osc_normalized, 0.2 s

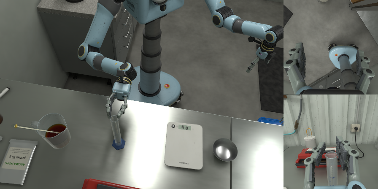R 549 -576 276, 71 -70 11, -71 -71 0, 26. L 614 241 78, 0 0 -100, 0 -100 0, 104. Camera 999 -750 1120, -46 31 -83, 56 83 0

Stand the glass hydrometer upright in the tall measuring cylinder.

[-0.007, 0.006, 0.022, 0.000, 0.000, 0.000, 0.35, 0.000, 0.000, 0.000, 0.000, 0.000, 0.000, -1.00]
